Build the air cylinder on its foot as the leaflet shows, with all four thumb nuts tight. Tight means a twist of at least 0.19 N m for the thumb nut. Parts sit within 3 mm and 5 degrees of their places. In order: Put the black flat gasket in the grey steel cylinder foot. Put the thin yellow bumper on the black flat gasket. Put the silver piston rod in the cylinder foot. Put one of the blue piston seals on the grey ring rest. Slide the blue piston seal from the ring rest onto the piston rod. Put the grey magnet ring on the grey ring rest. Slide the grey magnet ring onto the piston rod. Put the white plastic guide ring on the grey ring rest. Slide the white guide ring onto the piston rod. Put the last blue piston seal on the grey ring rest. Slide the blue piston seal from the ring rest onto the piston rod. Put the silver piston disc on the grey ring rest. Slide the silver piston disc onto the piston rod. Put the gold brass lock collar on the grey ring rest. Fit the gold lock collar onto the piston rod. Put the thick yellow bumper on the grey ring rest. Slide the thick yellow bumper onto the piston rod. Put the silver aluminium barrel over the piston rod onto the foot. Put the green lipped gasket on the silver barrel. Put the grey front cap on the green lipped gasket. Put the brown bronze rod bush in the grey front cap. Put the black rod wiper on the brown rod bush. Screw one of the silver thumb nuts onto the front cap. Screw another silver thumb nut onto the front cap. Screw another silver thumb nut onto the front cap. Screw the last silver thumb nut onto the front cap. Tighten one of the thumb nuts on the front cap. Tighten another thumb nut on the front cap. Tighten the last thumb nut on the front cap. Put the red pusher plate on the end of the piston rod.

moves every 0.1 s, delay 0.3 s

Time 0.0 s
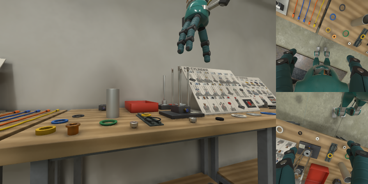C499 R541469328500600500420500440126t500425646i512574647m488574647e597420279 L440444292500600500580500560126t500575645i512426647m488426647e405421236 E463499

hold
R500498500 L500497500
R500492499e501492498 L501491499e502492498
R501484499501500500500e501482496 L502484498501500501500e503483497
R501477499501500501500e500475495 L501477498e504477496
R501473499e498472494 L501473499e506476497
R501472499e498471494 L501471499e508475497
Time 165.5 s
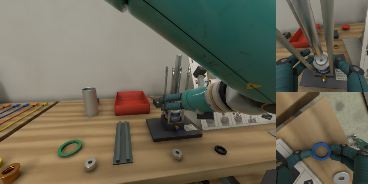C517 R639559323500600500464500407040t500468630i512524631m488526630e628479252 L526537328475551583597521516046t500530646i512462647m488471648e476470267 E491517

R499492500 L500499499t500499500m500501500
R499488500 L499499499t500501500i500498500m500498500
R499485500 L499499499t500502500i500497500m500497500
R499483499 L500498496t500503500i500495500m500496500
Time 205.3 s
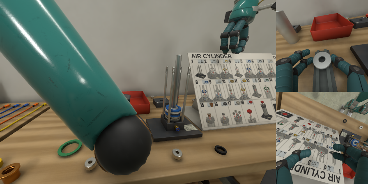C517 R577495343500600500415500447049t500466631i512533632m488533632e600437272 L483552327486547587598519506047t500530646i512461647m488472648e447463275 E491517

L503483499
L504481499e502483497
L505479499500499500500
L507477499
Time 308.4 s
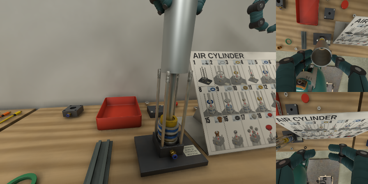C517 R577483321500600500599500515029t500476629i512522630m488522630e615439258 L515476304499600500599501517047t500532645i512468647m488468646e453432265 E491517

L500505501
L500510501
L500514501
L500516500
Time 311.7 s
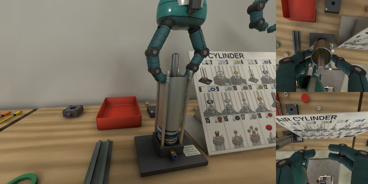C517 R577483321500600500599500515029t500476629i512522630m488522630e615439258 L515508304499600500599501517047t500532645i512468647m488468646e448447272 E491517

L500504500
L500505500
L500505500
L501505500
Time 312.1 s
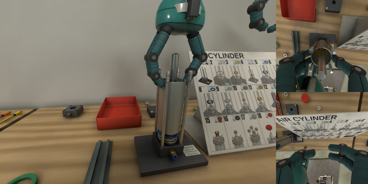C517 R577483321500600500599500515029t500476629i512522630m488522630e615439258 L515510304499600500599501517047t500532645i512468647m488468646e448448272 E491517

L501505500
L500505500
L500505499
L500505500
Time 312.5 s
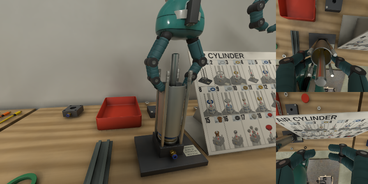C517 R577483321500600500599500515029t500476629i512522630m488522630e615439258 L515512304499600500599501517047t500532645i512468647m488468646e448449272 E491517

L500505500
L500505500
L500505500
L500505500
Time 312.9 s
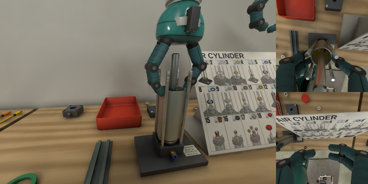C517 R577483321500600500599500515029t500476629i512522630m488522630e615439258 L515515304499600500599501517047t500532645i512468647m488468646e448450273 E491517

L501505500
hold
L500502500
hold
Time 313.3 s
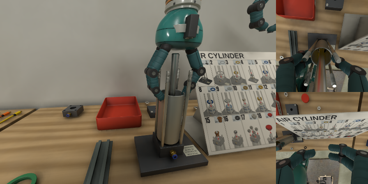C517 R577483321500600500599500515029t500476629i512522630m488522630e615439258 L515517304499600500599501517047t500532645i512468647m488468646e448451273 E491517

hold
R500496499501500500500 L500500500
hold
hold
hold
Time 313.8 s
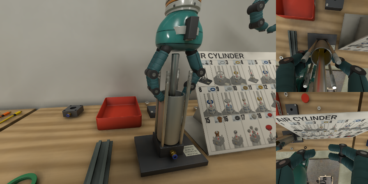C517 R577483321500600500599500515029t500476629i512522630m488522630e615439258 L515517304499600500599501517047t500532645i512468646m488469646e448452273 E491517

R500496499 L500500500
hold
hold
hold
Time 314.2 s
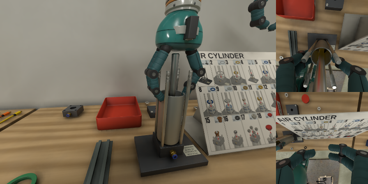C517 R577482321500600501599500515029t500476629i512522630m488522630e615439258 L515517304499600500599501517047t500532645i512468647m488469646e448452273 E491517

R501497499501500500500
hold
hold
hold
Rt500496500i500504500m500504500 Lt500487497i500511498m500511498
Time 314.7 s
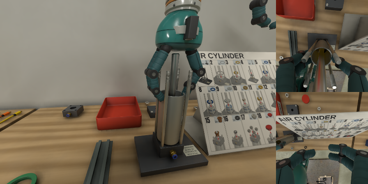C517 R577481320500600502599500515029t500476629i512522630m488522630e616438257 L515517304499600500599501517047t500532645i512468647m488469646e448451273 E491517

Rt500489503i500512504m500512504 Lt500495499i500504499m500504499
Rt500487506i500513507m500514507 L500500499t500501500i500499500m500499500
Ri500510506 Lt500502500i500498500m500498500
Ri500505503 Lt500503500i500497500m500497500
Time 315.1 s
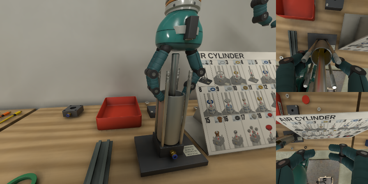C517 R577481320500600502599500515037t500472630i512527631m488526631e616438257 L515517304499600500599501517047t500532645i512468647m488468646e448452273 E491517

Lt500504500i500496500m500496500
Lt500505500i500495500m500495500
hold
hold
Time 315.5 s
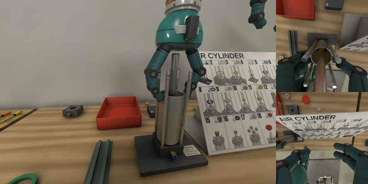C517 R577481320500600502599500515056t500463635i512536637m488536637e616438257 L515517304499600500599501517054t500536645i512465647m488465646e448451273 E491517

Rt500499501 Li500499500
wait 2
L500499500
L499496500
L499492500
L500489500
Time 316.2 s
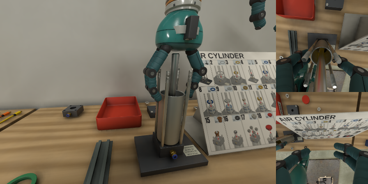C517 R577481320500600502599500515058t500462636i512537637m488537637e615438257 L515517304499600500599501517061t500540645i512461647m488462646e448451273 E491517

L501487500
L500485500
L499483500
L499481501
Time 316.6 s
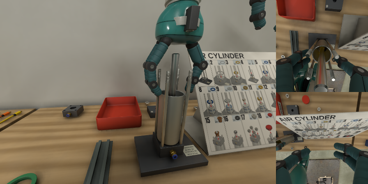C517 R577481320500600502599500515058t500462636i512537637m488537637e616438257 L515512304499600500599500517061t500540645i512461647m488462646e448449272 E491517

L500480500
L500478500
R499500500 L500475501
R491501496499500500500 L500472500
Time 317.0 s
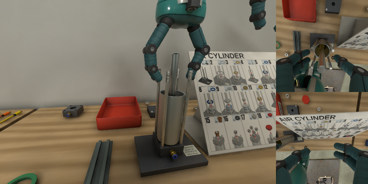C517 R577481320500600502599500515058t500462636i512537637m488537637e616438257 L515504304499600500599501517061t500540645i512461647m488462646e448445271 E491517

R481503491 L499472499
R475501487 L489478502
R471498485 L477486506
R465497483 L467494508
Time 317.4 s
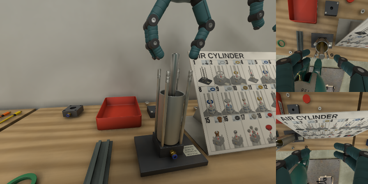C517 R573481318500600501599500515058t500462636i512537637m488537637e615438258 L515493304499600500599501517061t500540645i512461647m488462646e449440269 E491517

R459499481 L462499509
R454501479e485492511 L460502509
R451503479e481489512 L459505509
R450505479e477490515 L457507510
